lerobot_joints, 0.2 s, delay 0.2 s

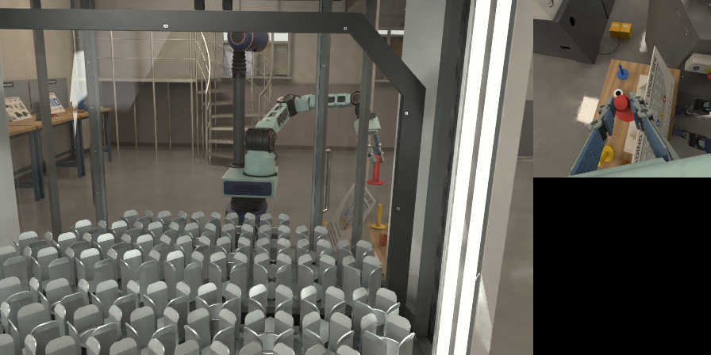R joints -79 72 -100 103 -128 -69 36, 529 72 398, 27 -46 -85, -87 -50 0, 27. Torso joints 458. Base. Camera 214 -1937 779, -8 97 -23, 100 8 2
{"j1.pos": -78.8, "j2.pos": 72.0, "j3.pos": -100.4, "j4.pos": 103.0, "j5.pos": -127.9, "j6.pos": -68.9, "j7.pos": 35.7, "grip.pos": 19, "t1.pos": 458.5, "forward.pos": 0.0, "left.pos": 0.0, "turn_left.pos": 0.0}

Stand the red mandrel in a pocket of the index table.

{"j1.pos": -79.9, "j2.pos": 68.9, "j3.pos": -106.8, "j4.pos": 114.7, "j5.pos": -131.7, "j6.pos": -67.0, "j7.pos": 30.6, "grip.pos": 0, "t1.pos": 458.6, "forward.pos": -0.1, "left.pos": 0.1, "turn_left.pos": 0.0}
